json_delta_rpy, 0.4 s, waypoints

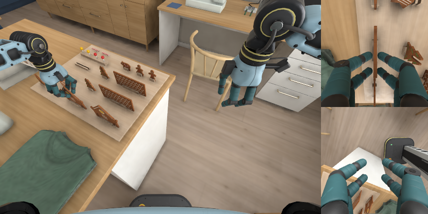R 398 -200 241, -1 0 -100, -100 0 1, 29, tips 18 -23 131, 19 22 131, -19 22 131, -19 -23 131. L 540 397 98, 0 0 -100, 87 -50 0, 9, tips 18 13 130, 19 -12 130, -19 -12 130, -19 12 130. Base. Head 0 55. Camera 126 1 581, 57 0 -82, 0 -100 0

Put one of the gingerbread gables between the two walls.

{"right": {"position": {"x": -0.1, "y": -0.1, "z": 0.1}, "thumb": {"thumb_x": 0.0, "thumb_y": -0.7, "thumb_z": -0.1}, "index": {"index_x": 0.0, "index_y": -0.1, "index_z": 0.1}, "middle": {"middle_x": 0.0, "middle_y": -0.3, "middle_z": 0.0}, "ring": {"ring_x": 0.0, "ring_y": -0.1, "ring_z": 0.0}}, "left": {"position": {"x": 0.0, "y": -0.2, "z": 6.0}, "grip": 0.00, "thumb": {"thumb_x": 0.0, "thumb_y": -18.4, "thumb_z": -8.4}, "index": {"index_x": 0.0, "index_y": 27.4, "index_z": -15.4}, "middle": {"middle_x": 0.0, "middle_y": 27.6, "middle_z": -15.4}, "ring": {"ring_x": 0.0, "ring_y": -27.8, "ring_z": -15.6}}, "base": {"forward": 0.1, "left": 0.0, "turn_left": 0.0}, "head": {"pan": -0.1, "tilt": -0.1}}
